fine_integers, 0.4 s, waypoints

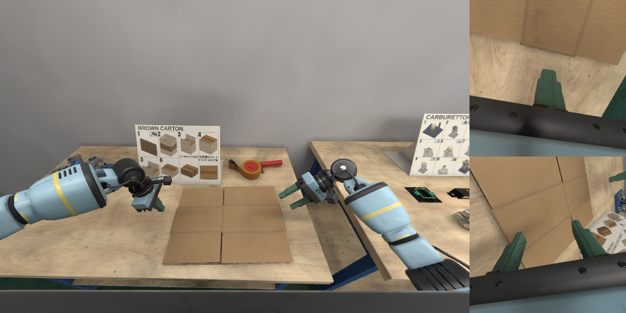R 444 -198 928, -11 75 -65, 9 66 74, 70. L 439 289 883, 1 -15 -99, -100 -2 -1, 0. Base. Head 0 41. Camera 115 0 1437, 75 0 -66, 0 -100 0
44357,-19841,92777,-521,-27389,-12359,7000,43913,28898,88287,21652,-21337,1674,0,0,0,0,19,7226

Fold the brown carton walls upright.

44300,-20391,87721,299,-29423,-10797,7000,43877,28885,85786,21674,-21338,1714,10,-76,-23,-2,139,7236
